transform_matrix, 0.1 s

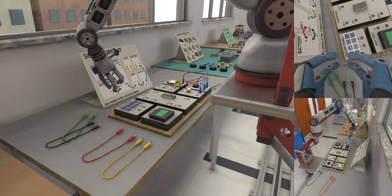R 739 97 153, -5 -46 -89, -97 22 -6, 22, tips 18 -20 130, 18 18 128, -18 18 147, -18 -18 147. Base. Camera 128 772 451, 51 -78 -37, -84 -54 -1
matrix: -0.227 -0.973 -0.051 0.739 -0.861 0.225 -0.455 0.097 0.454 -0.060 -0.889 0.153; gripper: 0.022; thumb: 0.018 -0.020 0.130; index: 0.018 0.018 0.128; middle: -0.018 0.018 0.147; ring: -0.018 -0.018 0.147
base: 0.000 0.000 0.000

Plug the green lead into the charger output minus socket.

matrix: -0.105 -0.994 -0.003 0.756 -0.835 0.090 -0.543 0.118 0.540 -0.055 -0.840 0.147; index: 0.018 0.017 0.128; ring: -0.018 -0.019 0.146
